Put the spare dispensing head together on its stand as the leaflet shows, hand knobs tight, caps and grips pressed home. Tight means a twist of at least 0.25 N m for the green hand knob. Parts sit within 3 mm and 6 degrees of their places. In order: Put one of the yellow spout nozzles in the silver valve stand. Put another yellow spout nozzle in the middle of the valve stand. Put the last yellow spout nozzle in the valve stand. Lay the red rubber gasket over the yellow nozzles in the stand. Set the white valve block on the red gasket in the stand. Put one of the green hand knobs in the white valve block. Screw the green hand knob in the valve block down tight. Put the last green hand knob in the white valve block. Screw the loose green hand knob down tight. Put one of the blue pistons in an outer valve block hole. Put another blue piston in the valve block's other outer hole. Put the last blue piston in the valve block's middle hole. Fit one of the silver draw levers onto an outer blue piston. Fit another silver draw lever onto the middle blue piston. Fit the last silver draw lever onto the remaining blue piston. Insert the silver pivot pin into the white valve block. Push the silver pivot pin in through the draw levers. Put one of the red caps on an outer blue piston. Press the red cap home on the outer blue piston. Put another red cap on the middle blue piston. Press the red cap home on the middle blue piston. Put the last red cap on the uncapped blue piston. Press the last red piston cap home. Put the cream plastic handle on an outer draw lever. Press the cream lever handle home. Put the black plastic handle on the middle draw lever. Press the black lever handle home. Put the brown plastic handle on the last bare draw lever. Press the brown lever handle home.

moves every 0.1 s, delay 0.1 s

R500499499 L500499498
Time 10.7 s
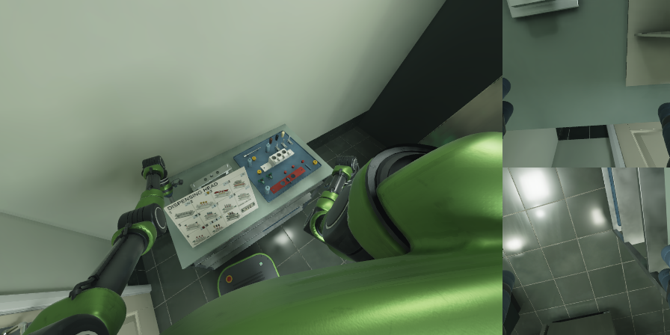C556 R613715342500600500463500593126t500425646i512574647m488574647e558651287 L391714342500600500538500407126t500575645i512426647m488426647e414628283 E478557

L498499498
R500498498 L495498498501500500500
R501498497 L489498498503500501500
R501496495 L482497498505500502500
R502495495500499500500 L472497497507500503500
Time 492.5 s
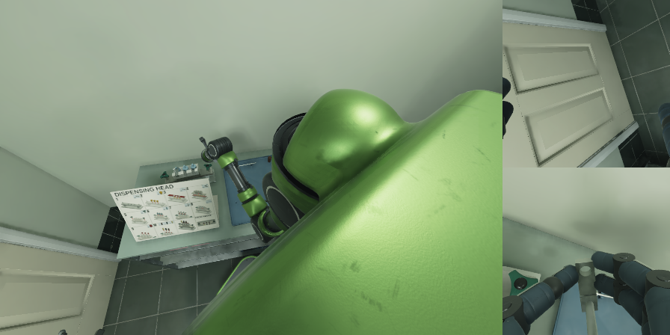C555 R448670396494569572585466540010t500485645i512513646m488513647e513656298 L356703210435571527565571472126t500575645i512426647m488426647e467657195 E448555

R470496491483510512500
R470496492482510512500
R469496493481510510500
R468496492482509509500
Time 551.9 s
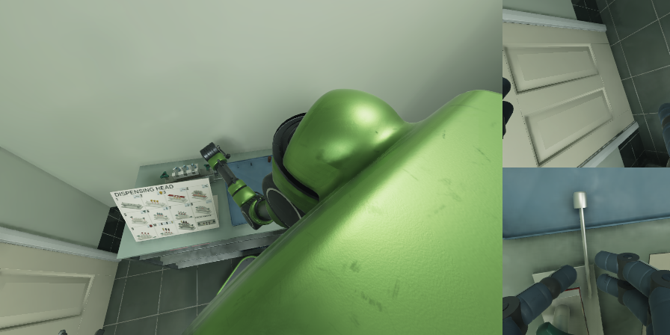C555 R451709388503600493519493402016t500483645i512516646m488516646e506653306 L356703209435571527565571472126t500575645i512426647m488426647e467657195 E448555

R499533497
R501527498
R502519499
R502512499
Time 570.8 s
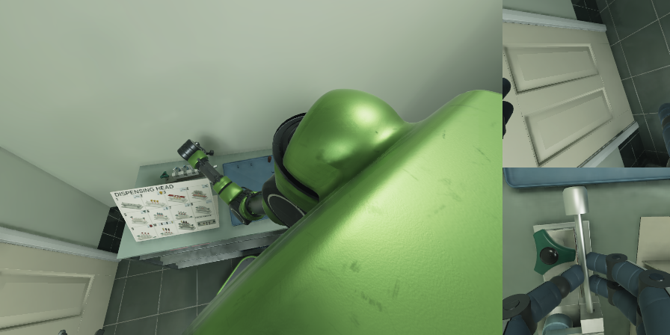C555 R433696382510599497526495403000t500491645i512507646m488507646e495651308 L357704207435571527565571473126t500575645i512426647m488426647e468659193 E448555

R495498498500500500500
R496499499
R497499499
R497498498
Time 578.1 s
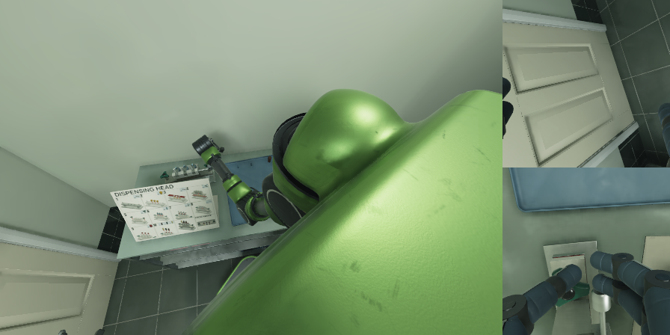C555 R444696388503600495526495404008t500487646i512512646m488512647e502653308 L357704207435571527565571473126t500575645i512426647m488426647e468659193 E448555

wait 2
R500499500
R498499499
R496499499
R495499499
R494499499
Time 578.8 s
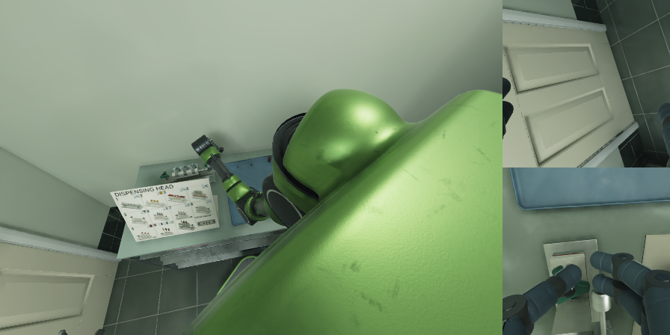C555 R443696387503600495526495404008t500487646i512512646m488512647e501652308 L357704207435571527565571473126t500575645i512426647m488426647e468659193 E448555

R494499499
R494499498
R493499498
R493499498
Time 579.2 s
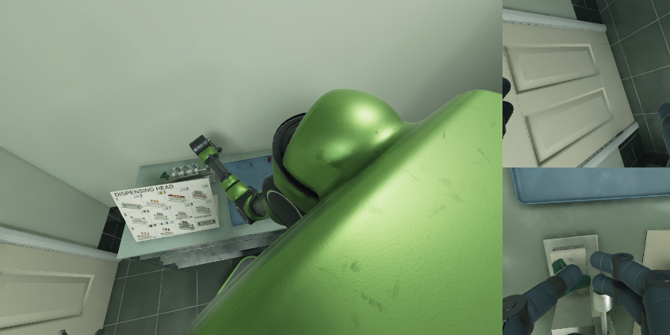C555 R441696387503600495526495404008t500487646i512512646m488512647e500652309 L357704207435571527565571473126t500575645i512426647m488426647e468659193 E448555

R493499498
R494499497
R494499497
R494499497
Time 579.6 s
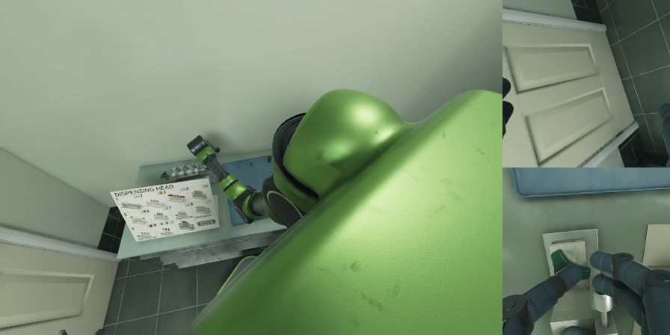C555 R438696387503600495526495404008t500487646i512512646m488512647e499651309 L357704207435571527565571473126t500575645i512426647m488426647e468659193 E448555

R494499498
R494499498
R494499498
R494499498
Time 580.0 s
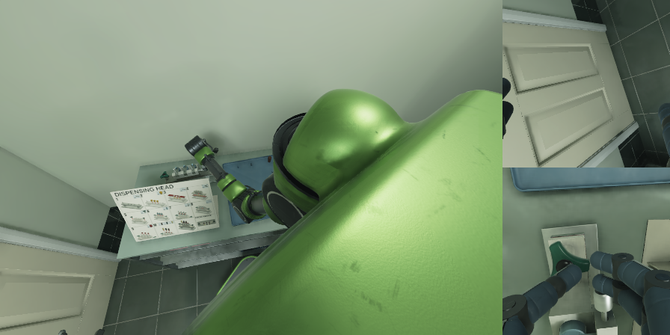C555 R436695386503600495526495404008t500487646i512512646m488512647e498651309 L357704207435571527565571473126t500575645i512426647m488426647e468659193 E448555

R494499498
R495500498
R496500498
hold
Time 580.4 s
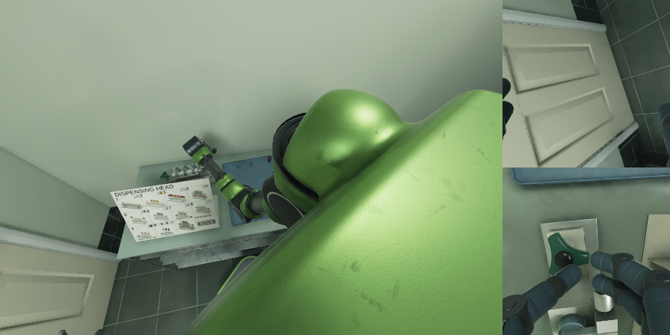C555 R434696386503600495526495404008t500487646i512512646m488512647e497651310 L357704207435571527565571473126t500575645i512426647m488426647e468659193 E448555

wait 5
R500499499
R499499499
R498498498
R497499498
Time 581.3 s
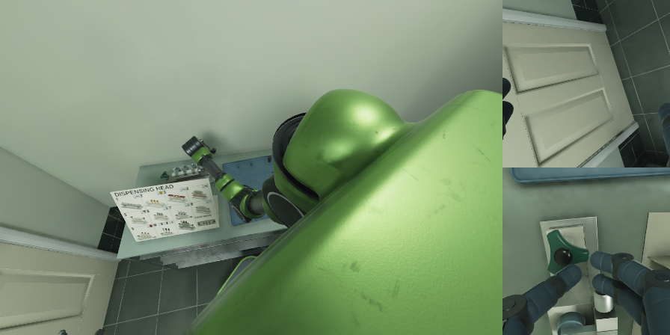C555 R433696385503600495526495404008t500487646i512512646m488512647e496650310 L357704207435571527565571473126t500575645i512426647m488426647e468659193 E448555

R497499498
hold
R499499499
hold
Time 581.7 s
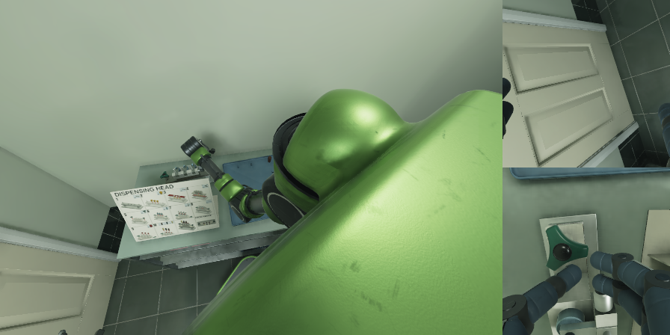C555 R432696385503600495526495404008t500487646i512512646m488512647e496650310 L357704207435571527565571473126t500575645i512426647m488426647e468659193 E448555

hold
R500499499
hold
hold
hold
R499498499
hold
hold
R499499499
Rm500499500
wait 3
R503497500501501501500
R508496501501502501500
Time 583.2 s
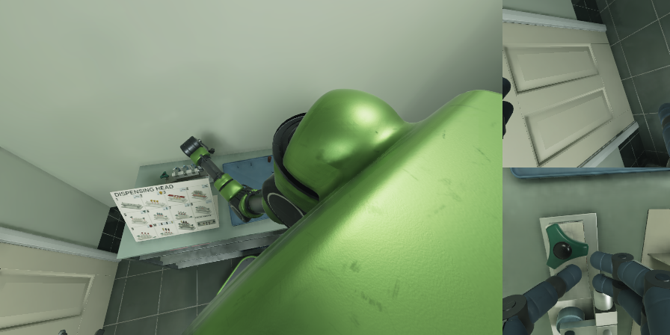C555 R432694387503600495525495403008t500487646i512512646m488512647e495649311 L356703209435571527565571472126t500575645i512426647m488426647e467657195 E448555

R514494503501505503500
R520494504501508504500
R522493505499512507500
R523492504497516509500t500496500i500504500m500504500
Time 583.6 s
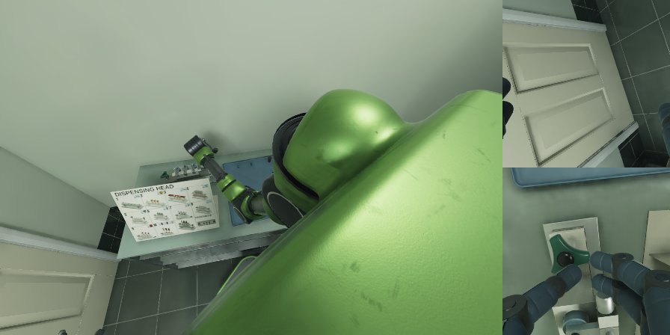C555 R437694386499600496519497402008t500487646i512512646m488512647e499652308 L357704207435571527565571473126t500575645i512426647m488426647e469659193 E448555

R522492504496518511500t500492500i500508500m500508500
R521492503496519512500
R521493503495520512500
R519492503495520512500
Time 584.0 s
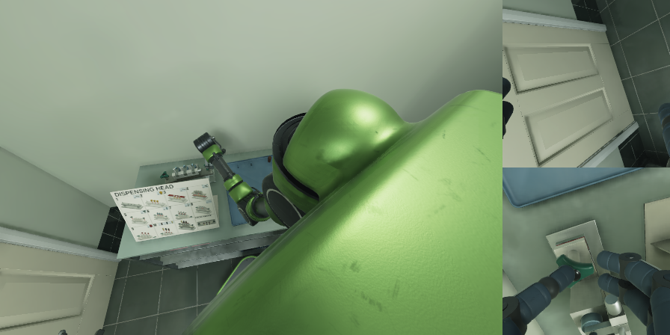C555 R443691388484599493499493400022t500480646i512519646m488519647e504653307 L357704207435571527565571473126t500575645i512426647m488426647e468659193 E448555

R519492504495520511500
R519492503495520511500
R518493503494520511500
R518494502494520511500
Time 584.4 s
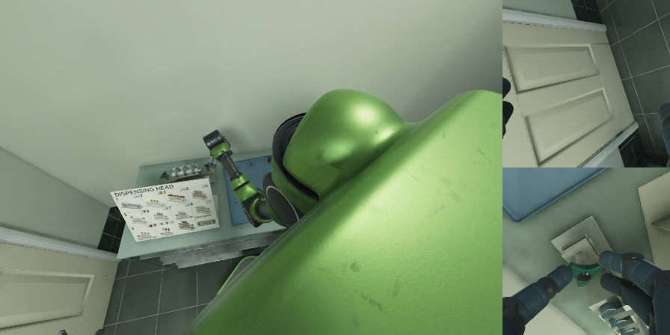C555 R449689389470595493477486404023t500479646i512520647m488520647e508654306 L357704207435571527565571473126t500575645i512426647m488426647e468659193 E448555

R518495501494519511500
R517495500494519510500
R517495499494520510500
R516496498493520510500
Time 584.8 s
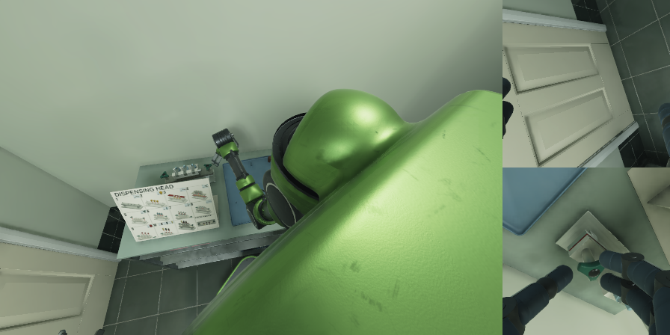C555 R454686391457590495459475412023t500479646i512520647m488520647e511654306 L356703209435571527565571472126t500575645i512426647m488426647e467657195 E448555

R517497498493520510500
R516498498493520510500
R516499498493520510500
R516500497493520510500
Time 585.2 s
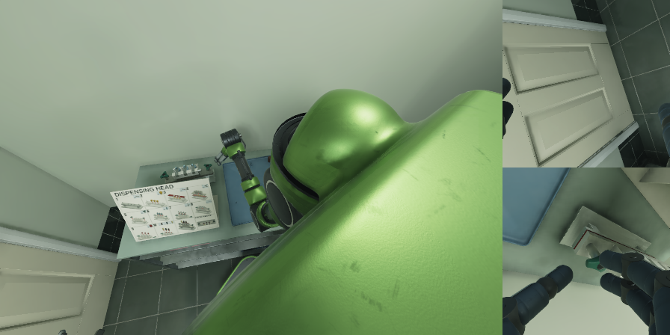C555 R459685391447584499443463426023t500479646i512520647m488520647e514655303 L356703210435571527565571472126t500575645i512426647m488426647e467657195 E448555

R516500497493520510500
R517500497493520509500
R516501496493520509500
R515501496493520509500
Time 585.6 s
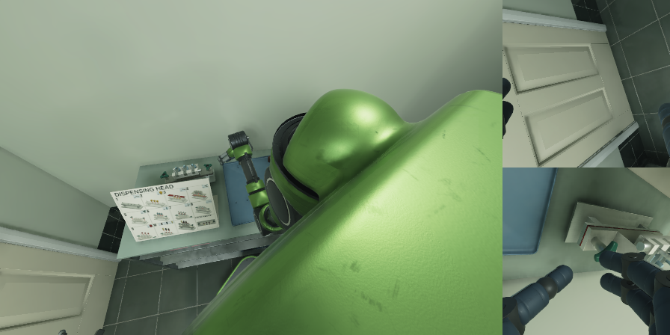C555 R464685390438578506433451444023t500479646i512520647m488520647e517656300 L356703210435571527565571472126t500575645i512426647m488426647e467657195 E448555

R515502494493520509500
R515502494492520508500
R515502493492520508500
R514502493492520508500
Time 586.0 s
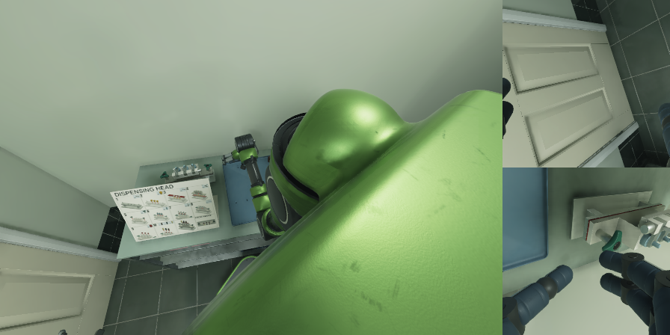C555 R469686389433573514428441464023t500479646i512520647m488520647e519657295 L356703210435571527565571472126t500575645i512426647m488426647e467657195 E448555

R515502494492521508500
R515502494492521508500
R516502494492521508500
R516502494493521508500
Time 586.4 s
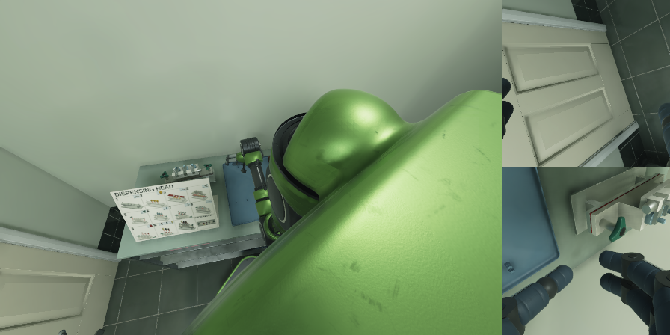C555 R473687387431568524428432488023t500479646i512520647m488520647e521658291 L356703210435571527565571472126t500575645i512426647m488426647e467657195 E448555

R515503493493520507500
R515503493493520507500
R514504492492521507500
R514504493492521507500
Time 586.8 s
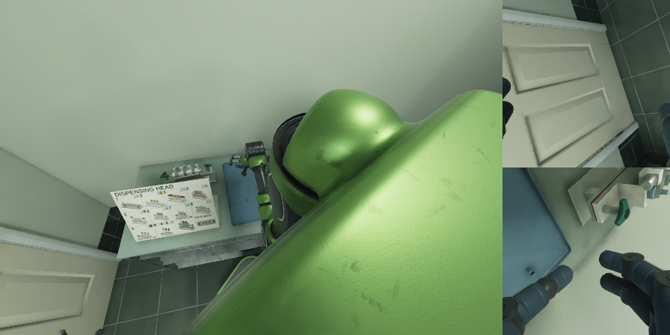C555 R478688386432565535434426510023t500479646i512520647m488520647e523658286 L356703210435571527565571472126t500575645i512426647m488426647e467657195 E448555

R515503493492521507500
R515502494493521507500
R516502494493521507500
R516503494492521507500
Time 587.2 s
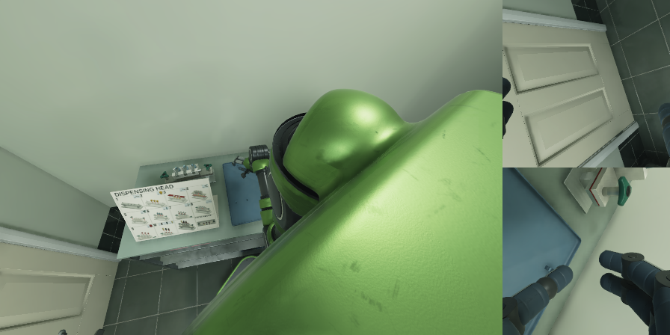C555 R483689384437563545445423531023t500479646i512520647m488520647e524658281 L356703210435571527565571472126t500575645i512426647m488426647e467657195 E448555

R516502494492521507500
R516502494492521506500
R515502494492521506500
R514502494493521506500
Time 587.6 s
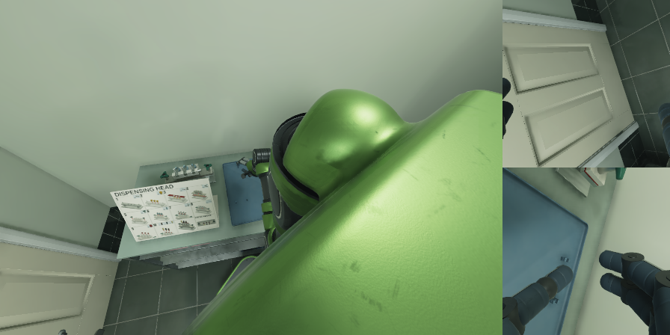C555 R488690383444563554460423550023t500479646i512520647m488520647e524658278 L356703210435571527565571472126t500575645i512426647m488426647e467657195 E448555

R514503493493521506500
R514503492492521506500
R514504491492521506500
R514504491492521506500
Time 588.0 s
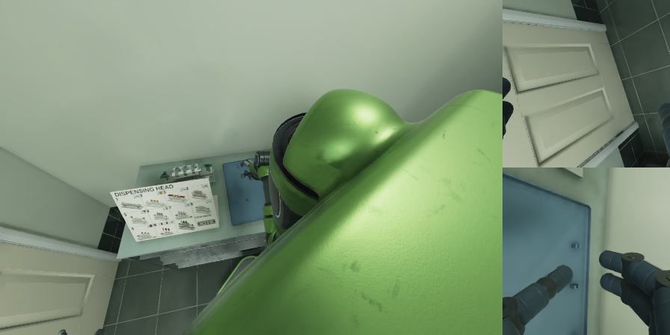C555 R492691381454565561479426564023t500479646i512520647m488520647e524658274 L356703210435571527565571472126t500575645i512426647m488426647e467657195 E448555

R514505491492521505500
R514505491492521505500
R513506491491521505500
R512506490491521505500
